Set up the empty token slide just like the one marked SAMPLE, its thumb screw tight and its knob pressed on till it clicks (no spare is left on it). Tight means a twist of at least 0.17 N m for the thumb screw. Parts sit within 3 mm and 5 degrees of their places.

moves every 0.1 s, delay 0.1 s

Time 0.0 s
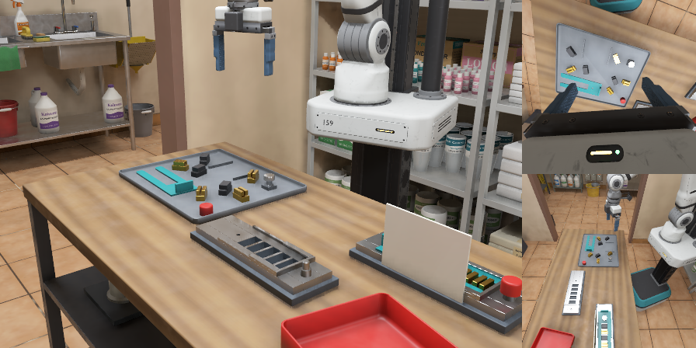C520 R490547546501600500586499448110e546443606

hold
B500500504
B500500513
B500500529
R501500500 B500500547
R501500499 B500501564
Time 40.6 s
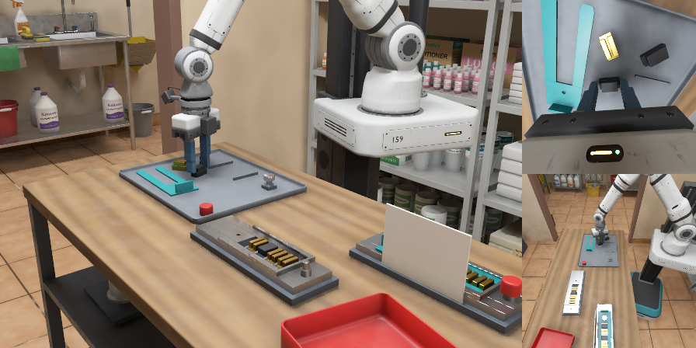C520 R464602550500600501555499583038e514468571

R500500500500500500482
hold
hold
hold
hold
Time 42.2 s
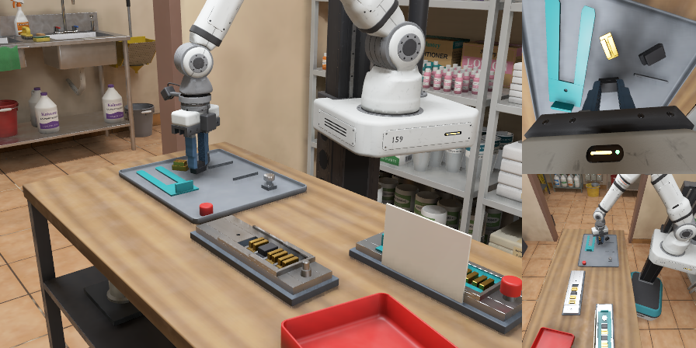C520 R464597550500600501555499583026e518465572

R511473465500503500500
R516485450500505500500
R519495440500506500500
R520499437500506500500
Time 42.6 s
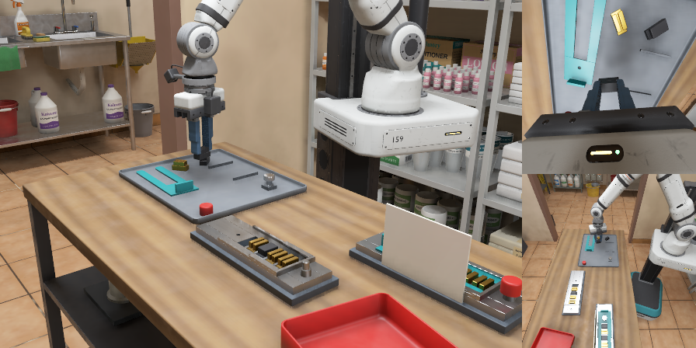C520 R469588535500600501560499580026e525462565

R520500437499506500500
R520500437499506500500
R521500437499506500500
R521500437500506500500
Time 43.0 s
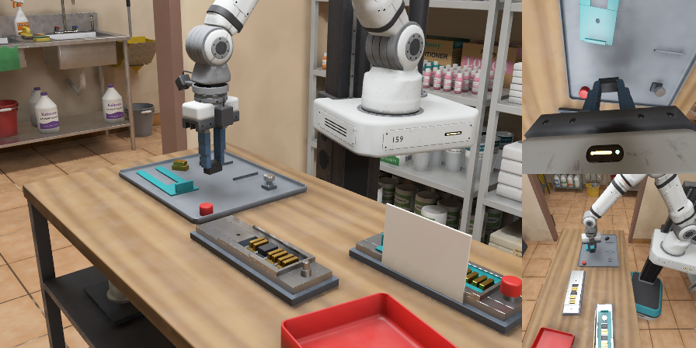C520 R477588509499600501566499575026e529466553

R521500437500506499500
R520500437499506499500
R519500437499506500500
R519500437499506500500
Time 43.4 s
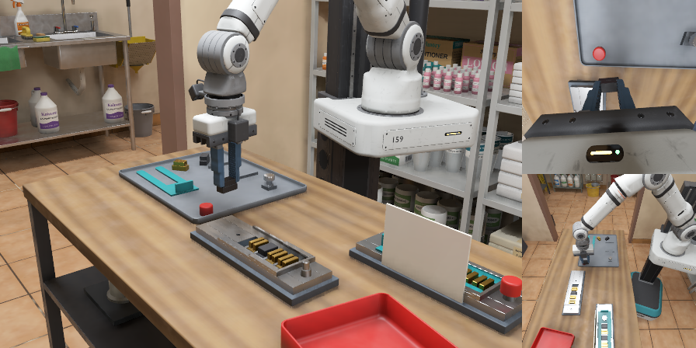C520 R486588484500600501572499569026e533474540

R519501440499506500500
R517502445499505500500
R513507459500504500500
R509512472500503500500
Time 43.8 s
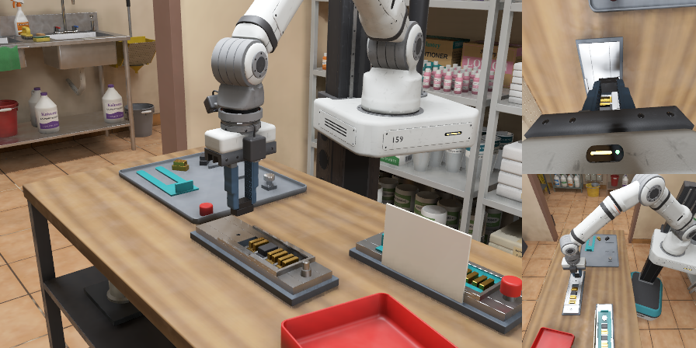C520 R492588463500600501577499564026e535481530

R504517486
R502516494
R500511499
hold
